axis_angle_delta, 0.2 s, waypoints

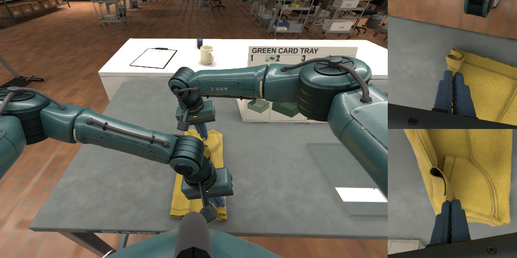R 529 -35 76, 5 -29 -95, 8 95 -29, 2. L 314 -68 36, -3 -39 -92, 8 92 -39, 4. Base. Head 0 43. Camera 112 0 495, 73 0 -69, 0 -100 0

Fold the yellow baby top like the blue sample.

right position: 0.2 1.8 -1.7; rotation: -0.97 -0.24 0.00 2.1; gripper: 0.0
left position: 0.0 0.5 -0.4; rotation: -0.99 0.17 0.00 3.0; gripper: 0.1
base: 0.0 0.0 0.0
